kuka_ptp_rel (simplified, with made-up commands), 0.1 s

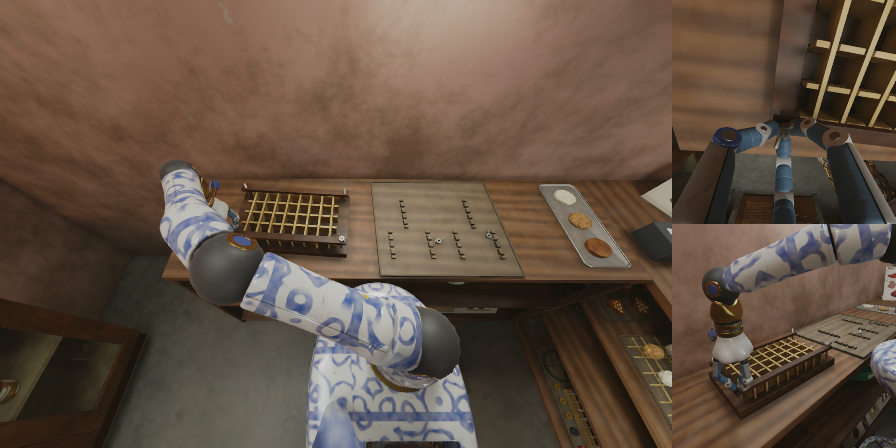R joints -81 61 -49 66 42 70 150, 390 492 95, 4 -2 -100, -43 -90 0, 11, tips 0 -15 146, 13 6 146, -10 5 146. Torso joints 498. Base. Head 0 57. Camera 9 151 728, 54 0 -84, 0 -100 0

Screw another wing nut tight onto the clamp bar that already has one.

PTP_REL {A1 -0.04, A2 -0.20, A3 -0.04, A4 0.10, A5 -0.09, A6 0.08, A7 -0.02}
GRIP(0.0)
SET_thumb({thumb_x -0.5, thumb_y -7.5, thumb_z 3.5})
SET_index({index_x 7.0, index_y 6.1, index_z 5.0})
SET_middle({middle_x -2.1, middle_y 2.9, middle_z 1.7})
